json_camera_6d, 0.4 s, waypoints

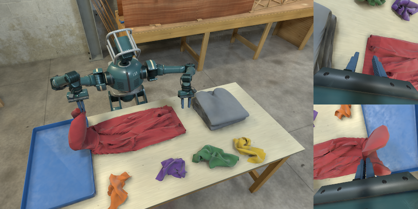R -445 31 1134, 8 86 50, -95 22 -23, 4. L 212 14 1382, 2 94 33, -95 12 -28, 40. Base. Camera 1938, 0 -71 -70
{"right": {"position": [-0.445, 0.031, 1.134], "rotation": [0.312, 0.457, -0.833, -0.947, 0.221, -0.233], "gripper": 0.004}, "left": {"position": [0.212, 0.014, 1.382], "rotation": [0.308, 0.307, -0.901, -0.951, 0.120, -0.284], "gripper": 0.040}, "base": [0.000, 0.000, 0.000]}

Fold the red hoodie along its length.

{"right": {"position": [-0.387, 0.020, 1.150], "rotation": [0.314, 0.460, -0.831, -0.947, 0.215, -0.239], "gripper": 0.000}, "left": {"position": [0.212, 0.014, 1.382], "rotation": [0.307, 0.307, -0.901, -0.951, 0.120, -0.283], "gripper": 0.040}, "base": [0.000, 0.000, 0.000]}
